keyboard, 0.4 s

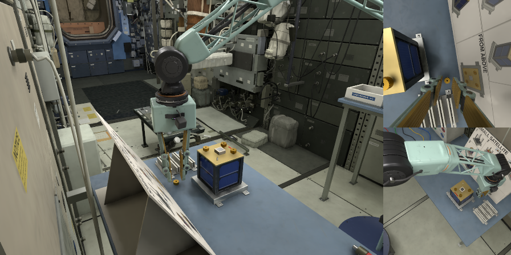R -56 458 663, 0 100 0, -98 0 -21, 30. Camera 1327, -1 42 91, 100 1 0

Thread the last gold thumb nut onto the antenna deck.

> a1 f9
